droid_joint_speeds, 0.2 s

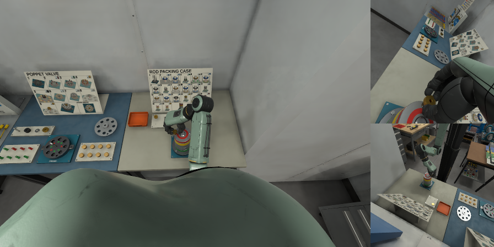R joints -29 12 107 40 -110 -68, 399 318 207, 0 0 -100, -40 92 0, 17, tips 19 37 148, 31 72 150, 8 73 149, -13 52 67. Torso joints 830. Base. Head 34 58. Camera 87 39 945, 44 30 -85, 56 -83 0

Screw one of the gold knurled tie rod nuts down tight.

[0.00, 0.01, -0.02, 0.00, 0.01, -0.01, 0.98, 0.000, 0.000, 0.000, 0.000, 0.000, 0.000, 0.000, 0.000, 0.000, 0.000, 0.000, 0.000, 0.000, 0.000, 0.000, 0.00, 0.00, 0.00]
